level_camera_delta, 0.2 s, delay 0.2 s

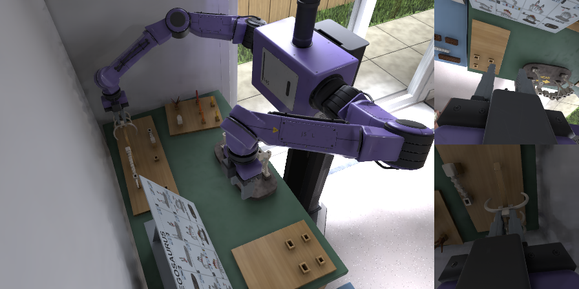R -439 911 994, 0 100 0, -93 0 -36, 13. L 33 672 471, 0 100 0, -47 0 89, 40. Base. Camera 1822, -3 74 68, 100 4 0

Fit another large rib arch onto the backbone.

R500487500500500500487 L500500500 B500500500
